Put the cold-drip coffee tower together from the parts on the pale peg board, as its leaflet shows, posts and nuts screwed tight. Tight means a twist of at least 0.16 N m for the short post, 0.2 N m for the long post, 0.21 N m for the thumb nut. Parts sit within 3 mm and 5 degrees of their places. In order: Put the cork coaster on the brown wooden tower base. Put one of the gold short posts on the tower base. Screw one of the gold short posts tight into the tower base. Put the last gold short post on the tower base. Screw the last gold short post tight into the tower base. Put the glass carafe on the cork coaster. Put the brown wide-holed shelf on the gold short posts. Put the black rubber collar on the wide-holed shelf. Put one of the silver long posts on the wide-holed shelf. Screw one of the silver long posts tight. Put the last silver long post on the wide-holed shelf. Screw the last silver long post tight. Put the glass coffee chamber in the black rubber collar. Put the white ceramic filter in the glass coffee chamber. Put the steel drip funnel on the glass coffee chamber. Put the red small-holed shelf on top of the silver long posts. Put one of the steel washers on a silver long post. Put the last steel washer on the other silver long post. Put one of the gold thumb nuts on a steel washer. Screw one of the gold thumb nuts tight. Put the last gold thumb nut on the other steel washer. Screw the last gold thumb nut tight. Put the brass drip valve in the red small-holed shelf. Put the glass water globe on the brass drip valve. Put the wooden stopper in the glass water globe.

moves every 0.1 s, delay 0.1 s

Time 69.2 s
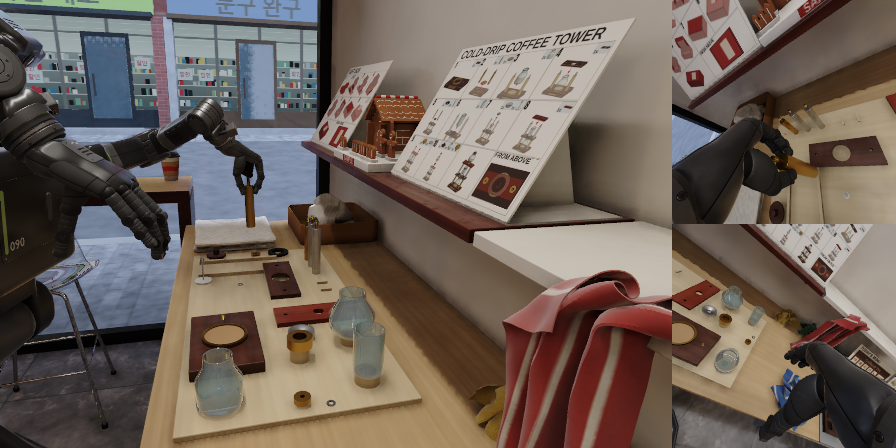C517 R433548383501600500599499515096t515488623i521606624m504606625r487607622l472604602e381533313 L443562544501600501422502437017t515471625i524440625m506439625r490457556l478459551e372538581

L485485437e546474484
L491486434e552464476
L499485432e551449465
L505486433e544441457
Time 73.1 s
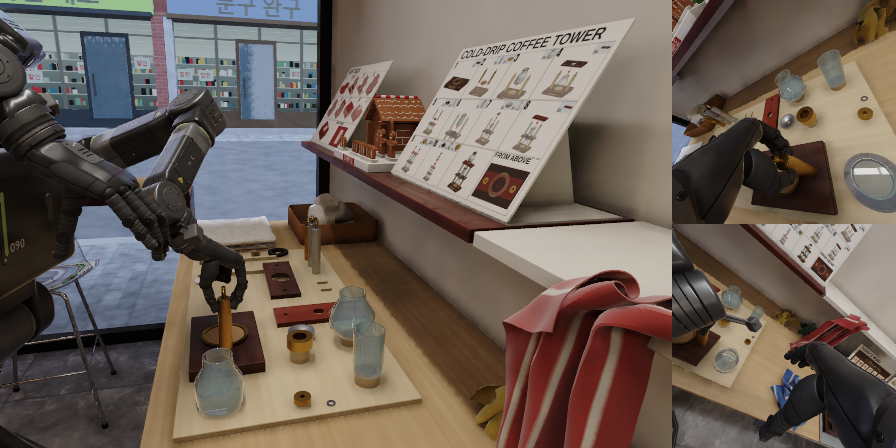C517 R434548382501600500599499515096t515488623i521606624m504606625r487607622l472604602e381533313 L453595440499600501422500437017t515471625i524440625m505439625r490457556l478459551e430513495

hold
hold
hold
L499498502500508500500
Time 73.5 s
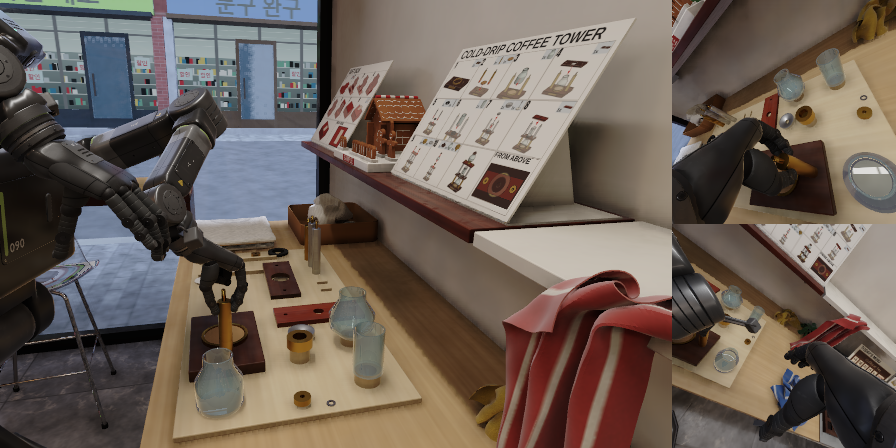C517 R434548382501600500599499515096t515488623i521606624m504606625r487607622l472604602e381533313 L453596440499600501422500437017t515472625i524440625m505440625r490457556l478459551e430513495

L499498502500518500500t500485496i499507498m501508496
L500498502500535500500t499486496i499506498m501507496e497492525
L499498501499550500500m500507497
L499498501499557500500t499487496m500506497e495498550
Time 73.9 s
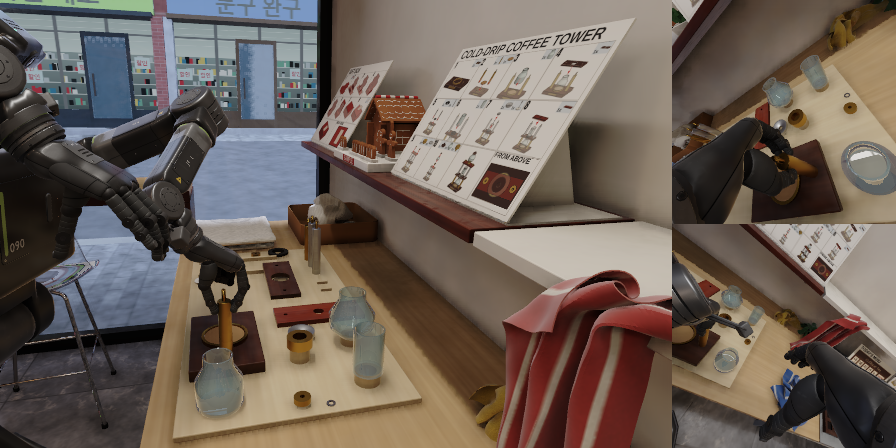C517 R434548382501600500599499515096t515488623i521606624m504606625r487607622l472604602e381533313 L453596440499600502405500469017t516472625i524440625m506440625r490457556l478459551e429511505

L499498501500559500500i499505498e493502551
L499498501500556499500t498488497e491503546
L498498501499553499500
L498498501499545500500e491499527
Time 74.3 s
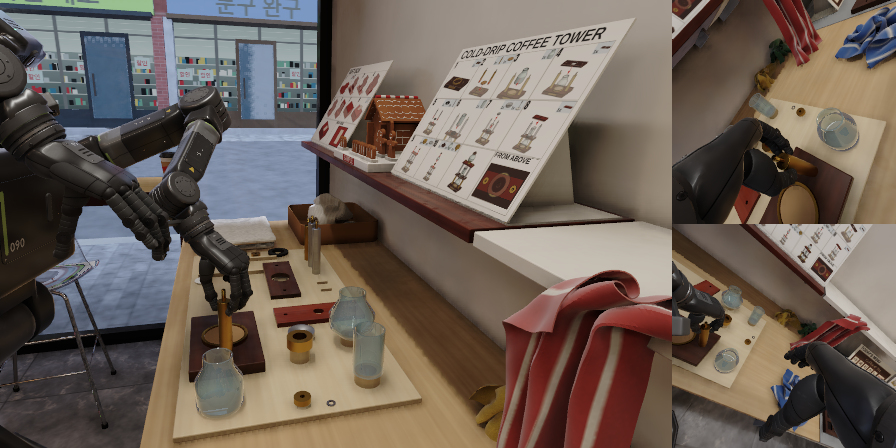C517 R434548383501600500599499515096t515488623i521606624m504606625r487607622l472604602e381533313 L453596440500600502413499549018t516472624i524439625m507439625r490457556l478459551e426512524

L498499501499535500500e492490509
L499499501499529500500
L499498501500527500500e499504507
L499498501499527500500e505527517
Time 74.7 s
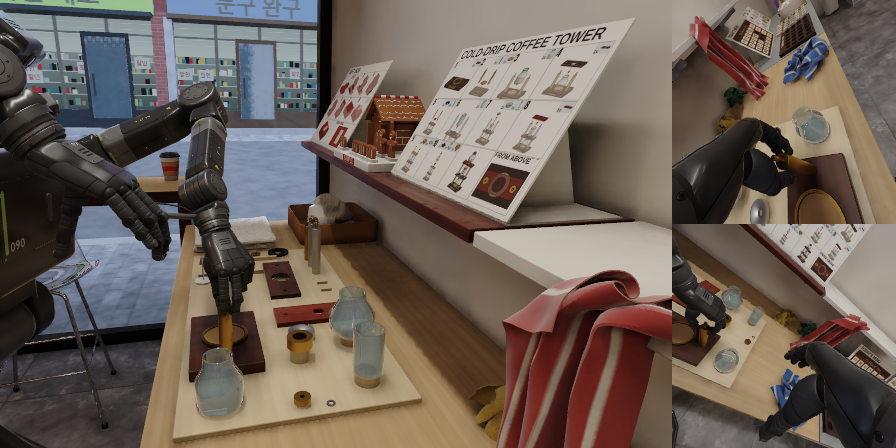C517 R433548382501600500599499515096t515488623i521606624m504606625r487607622l472604602e381533313 L453596440501600501447499585018t515471625i524439625m507438625r490457556l478459551e424510528

L499499501499528500500e509547523
L499499502499530500500t500489497e509556520
L499499502500530500500e508555511
L499499501500533500500e508555501
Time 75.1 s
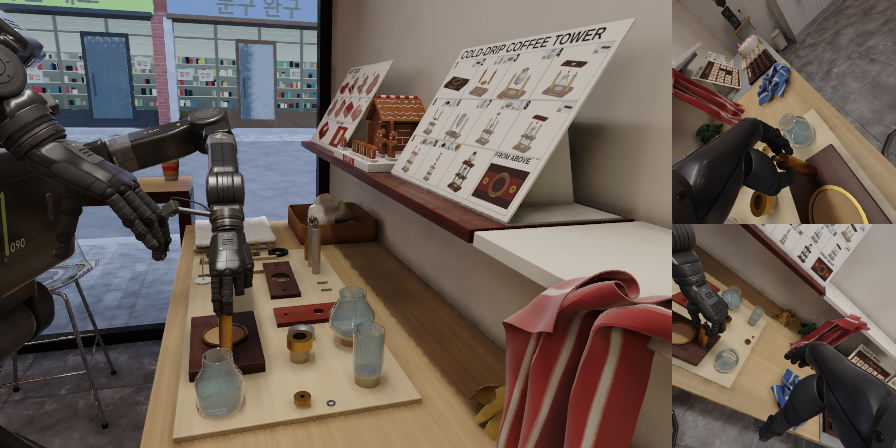C517 R434548383501600500599499515096t515488623i521606624m504606625r487607622l472604602e381533313 L453596440501600500486500599018t514471625i524439625m507438625r490457556l478459551e428531535

L499499501500542499500m499508497e510557487
L499499501500550499500
L498499502500555500500
L498499501500556500500
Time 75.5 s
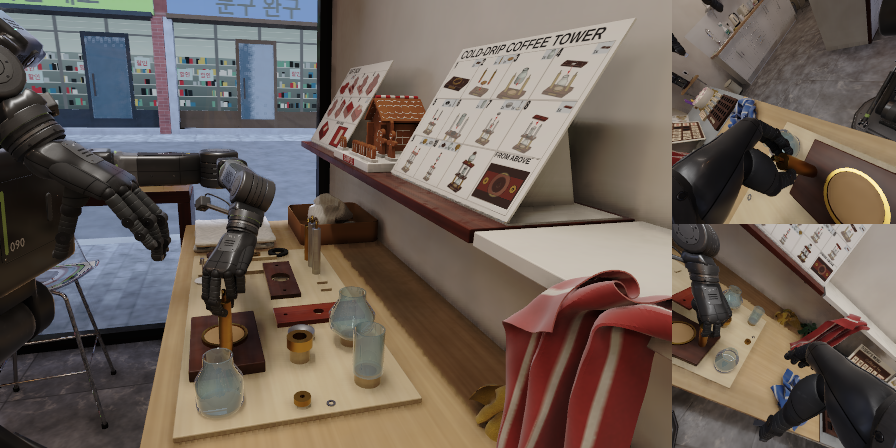C517 R434548383501600500599499515096t515488623i521606624m504606625r487607622l472604602e381533313 L453596440501600500548500588018t514471624i524439625m506439625r490457556l478459551e433549525

L499499501500543500500
L499498501500527500500
L499498502500513499500
hold
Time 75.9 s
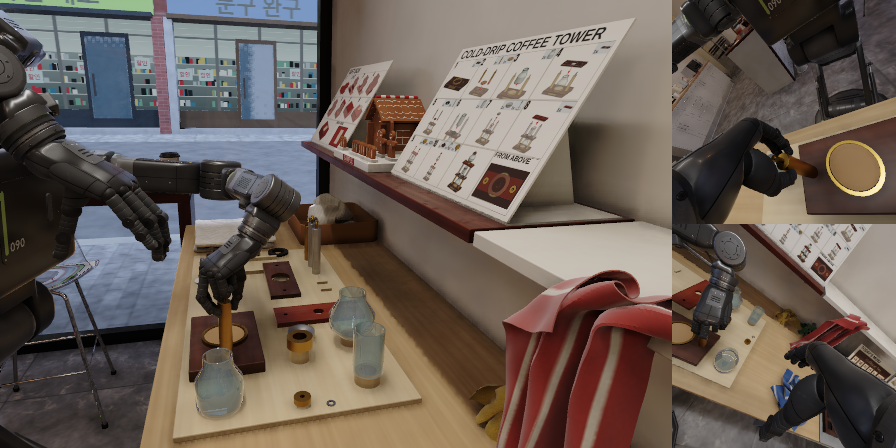C517 R434548382501600500599499515096t515488623i521606624m504606625r487607622l472604602e381533313 L452596440500600498587501550018t515472625i524439625m506439625r490457556l478459551e435550514

hold
L499499501501492500500t500491498i499504499m500505498
L499499501501482501500t500497499i500501499m500502499e498498514
L500500501500465501500t500501500i500499500m500499500
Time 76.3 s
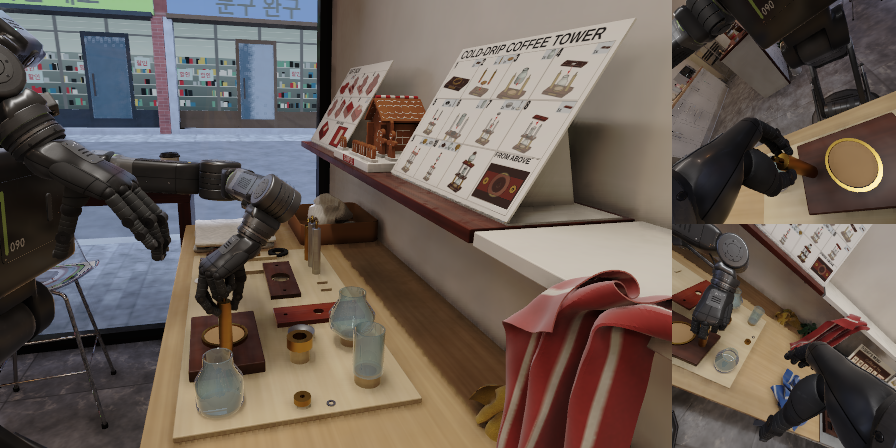C517 R434548382501600500599499515096t515488623i521606624m504606625r487607622l472604602e381533313 L452596440501600499583500556018t514472625i524439625m506439625r490457556l478459551e435550517

L500500501500451500500t501501500i500498500m500499500e489496542
L499499502500446500500t501502500i500498500m500498500
L499498502499448500500t501502500i500498500m500498500e486481538
L500499501499453499500t500504500i500495500m500495500r500501501l500501501
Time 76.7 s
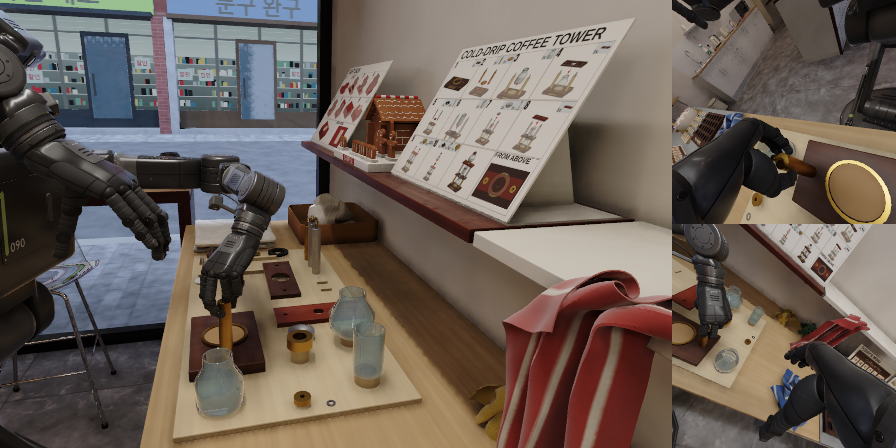C517 R433548383501600500599499515096t515488623i521606624m504606625r487607622l472604602e381533313 L452596440500600501529500596023t515474625i524437625m506436625r490457556l478459551e430546533

L500499500499459499500t500502500m500495500r500501502l501502503e491474518
L499499500499462500500i500496500r500502506l501502505
L499498501499463500500t500499500r500501504e497486503
L499499501500463500500e500507501
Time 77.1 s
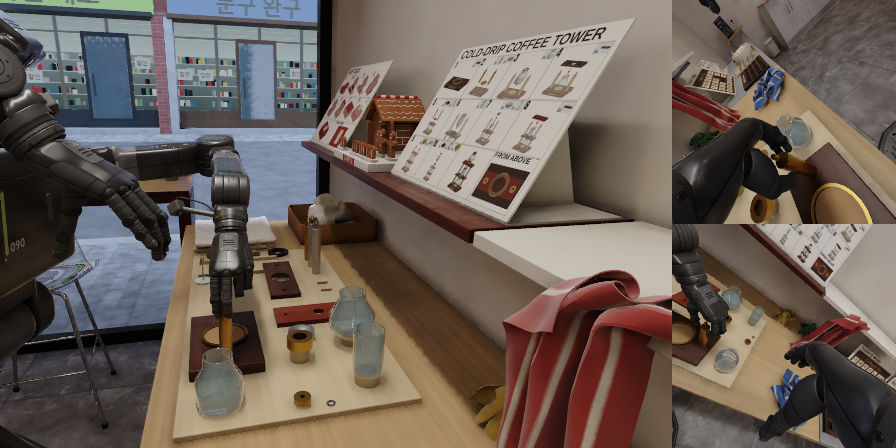C517 R434548382501600500599499515096t515488623i521606624m504606625r487607622l472604602e381533313 L453596440500600500470500595030t514477625i524432625m506431625r490459560l479461555e427537538

L499499501500462500500r500502503l500500502e503526497
L500499500500458500500r500502503e507539487
L500500501500450500500r500501503l500500502e511534474
L500499501500443499500t500495500i499503500m501505500r500499503l501500503
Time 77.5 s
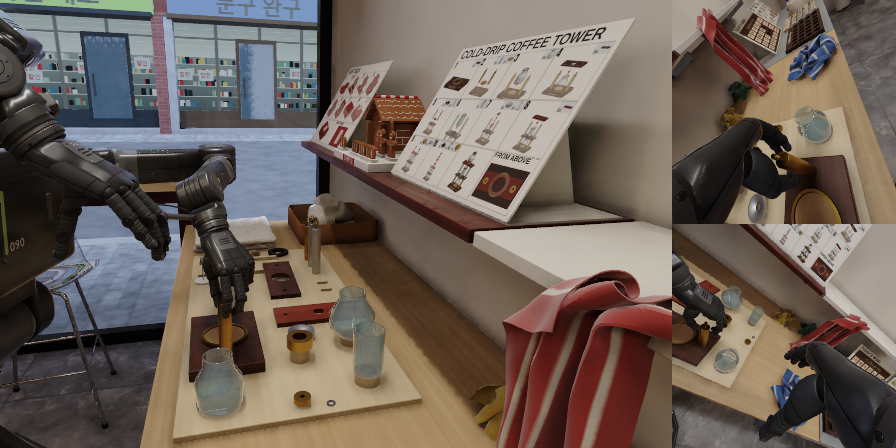C517 R433548383501600500599499515096t515488623i521606624m504606625r487607622l472604602e381533313 L453596440500600500422500563030t515476625i524431625m506430625r490461564l478461557e430550533

L499498501500441499500t500494500i499504500
L498499501501440500500m500505500e515495445
L498499501501441501500t501500500i500504501m500505500e513472444
L499498501502448500500m500505500e508459450
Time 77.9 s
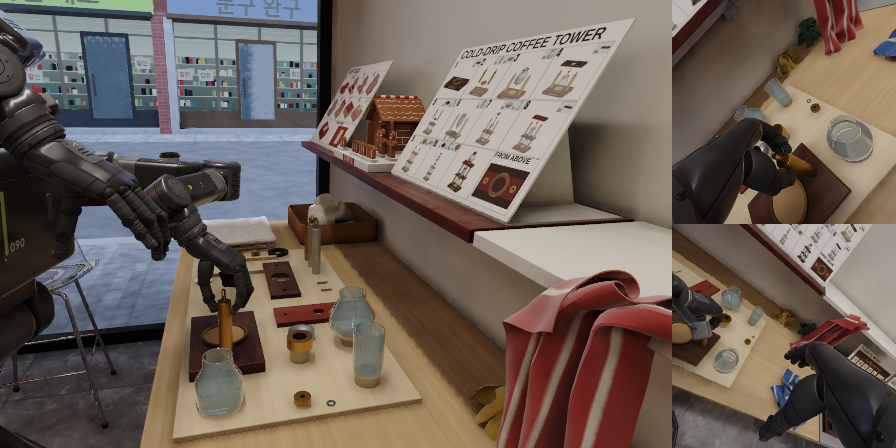C517 R434548382501600500599499515096t515488623i521606624m504606625r487607622l472604602e381533313 L453596440500600499402500481021t514472625i523435625m506436625r490460566l479461560e436546512

L499499502502462500500i500505500m500501500e503469465
L499498502501480500500i500507499e500481481
L498498502501500500500t500496499i500502499m500503499
L498498501501519500500t500491498i499503499m500505498r500500499l500500499
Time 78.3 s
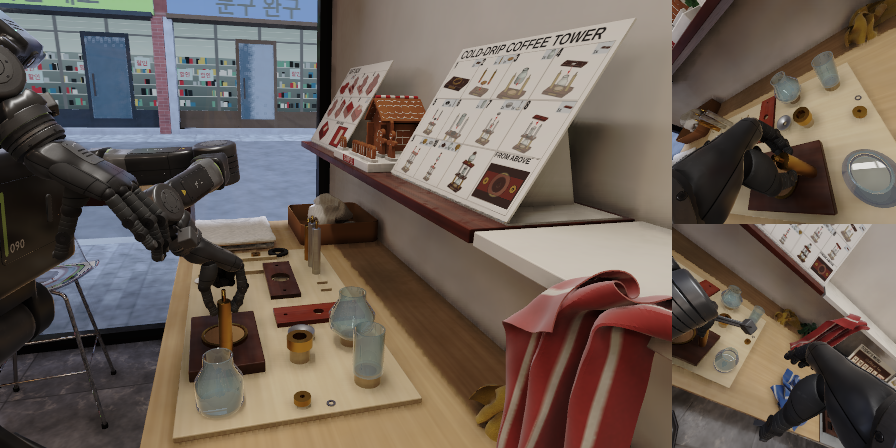C517 R434548382501600500599499515096t515488623i521606624m504606625r487607622l472604602e381533313 L453596440501600500420501440021t515474625i524439626m506437626r490460566l479461560e436537504

L499499501500539501500i499504499r500500497l500500497e496490531
L499499501500553501500t500491498i499506498m500504498
L499499501500558500500t500491498r500500497l501500497e489494552
L498499501500559500500t500489498i499507498m499505499r500500497l501499497
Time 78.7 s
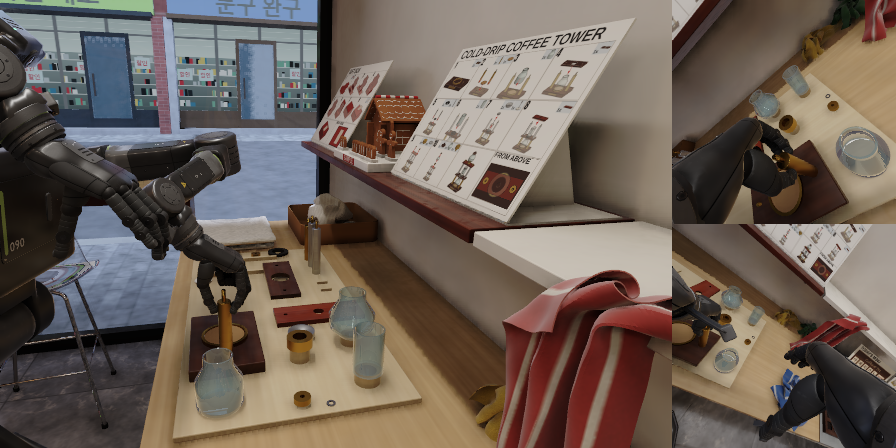C517 R433548383501600500599499515096t515488623i521606624m504606625r487607622l472604602e381533313 L453596440500600501400500496018t515471624i524438626m507438625r490460563l479461557e433534520

L498499500499556500500t500489497m499505498
L498499500499552500500t500489497i499508498m500506498r500500497l500500498e486502537
L498499500499545500500l500500498
L498499500499541500500r500499497l500500498
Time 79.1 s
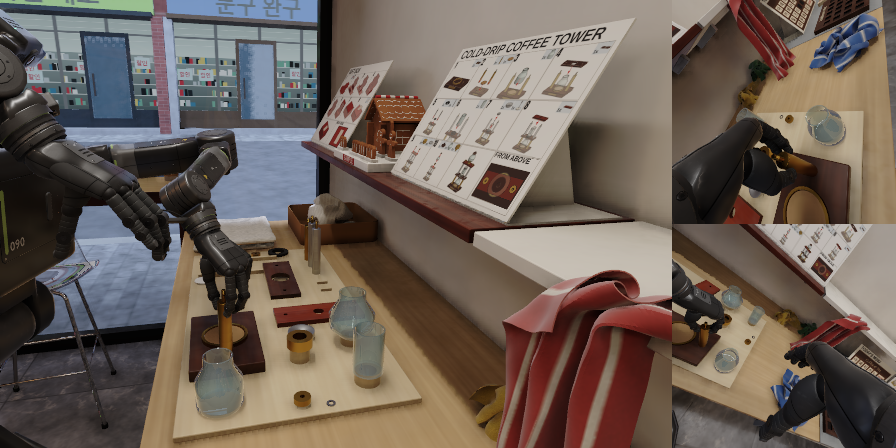C517 R434548383501600500599499515096t515488623i521606624m504606625r487607622l472604602e381533313 L453596440501600501427500568018t515471624i524437626m506438626r490460560l479460554e428534536

L498499501499538501500
L498499501499537501500r500499498l500499498
L498499500499537501500e502520500
L498499500499537501500e505537494
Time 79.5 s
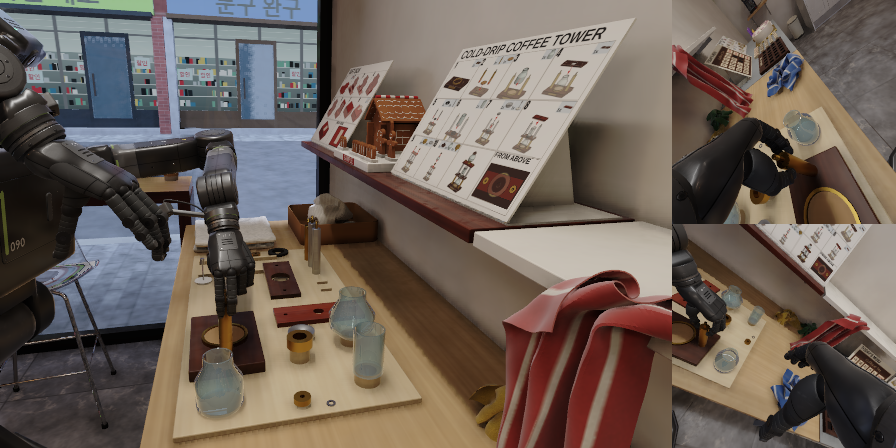C517 R434548382501600500599499515096t515488623i521606624m504606625r487607622l472604602e381533313 L453596440501600500474500597018t515471624i524438626m507438626r490459557l478459552e427538538

L498499501500541501500r499499499l500499499e507544486
L498500502500548500500
L498500502500554500500
L498500502500557500500t502489497r500498499
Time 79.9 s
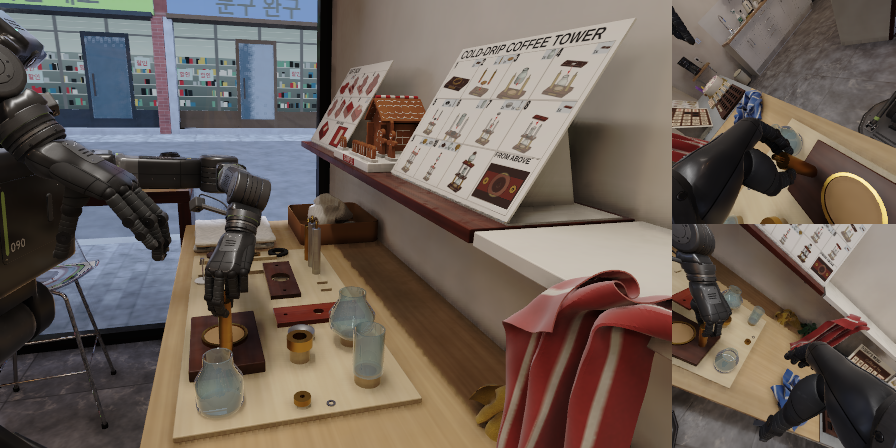C517 R434548382501600500599499515096t515488623i521606624m504606625r487607622l472604602e381533313 L453596440500600499537500593018t514471624i524438626m507438626r490458556l478458551e432552528

L498500502500551500500
L498499502500537500500e508497465
L498499502501521500500
L498499502501509500500
